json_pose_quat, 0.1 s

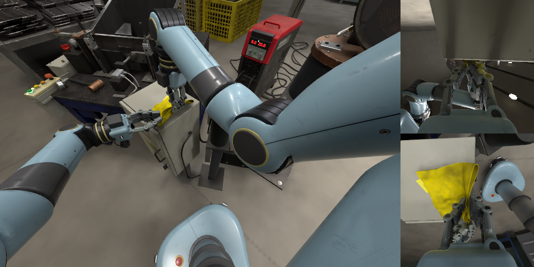R 479 -162 853, -4 9 -100, -97 -26 1, 3. L 462 -89 856, -10 -99 -12, 98 -12 13, 2. Camera 132 -40 1194, 48 -32 -82, -55 -84 0
{"right": {"position": [0.479, -0.162, 0.853], "rotation": [0.026, -0.793, 0.607, 0.043], "gripper": 0.003}, "left": {"position": [0.462, -0.089, 0.856], "rotation": [0.476, 0.589, 0.464, -0.460], "gripper": 0.002}}

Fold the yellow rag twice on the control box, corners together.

{"right": {"position": [0.480, -0.162, 0.853], "rotation": [0.023, -0.793, 0.608, 0.040], "gripper": 0.000}, "left": {"position": [0.463, -0.088, 0.856], "rotation": [0.471, 0.581, 0.473, -0.465], "gripper": 0.000}}
